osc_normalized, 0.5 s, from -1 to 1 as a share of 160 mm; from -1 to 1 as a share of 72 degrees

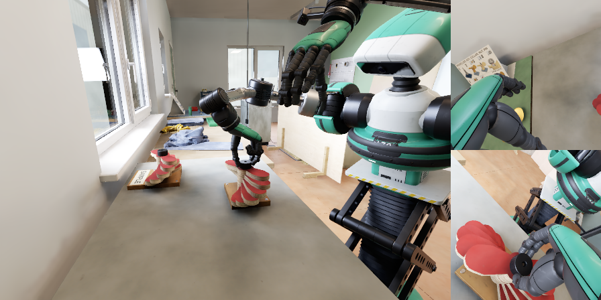R 482 -244 122, -1 0 -100, -98 18 1, 33, tips 15 19 124, 24 67 126, 6 68 125, -10 40 66, -21 39 59. L 524 -10 332, 0 0 -100, -100 0 0, 96, tips 15 12 123, 21 -106 124, 4 -106 125, -13 -107 122, -28 -104 102. Base. Camera 897 276 362, -52 -80 -29, -84 55 -2

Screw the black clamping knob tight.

[-0.005, 0.006, -0.003, -0.003, -0.006, -0.267, 0.67, 0.002, 0.052, -0.014, -0.001, -0.038, -0.013, -0.003, -0.025, -0.013, 0.000, 0.000, -0.024, 0.000, 0.003, -0.023, 0.000, 0.000, 0.000, 0.000, 0.000, 0.000, -1.00, 0.000, 0.000, 0.000, 0.000, 0.000, 0.000, 0.000, 0.000, 0.000, 0.000, 0.000, 0.000, 0.000, 0.000, 0.000, 0.000, 0.000, 0.000]
